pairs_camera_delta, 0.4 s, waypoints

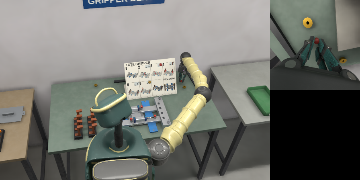R 406 -96 2341, -1 73 69, -94 -25 25, 15. Base. Camera 1568, 2 -73 -68

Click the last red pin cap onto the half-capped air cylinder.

position x=+0 y=-13 z=-13 rotation rx=-0.1 ry=+0.2 rz=+0.2 grip=-7 | base forward=+0 left=+0 turn_left=+0.0
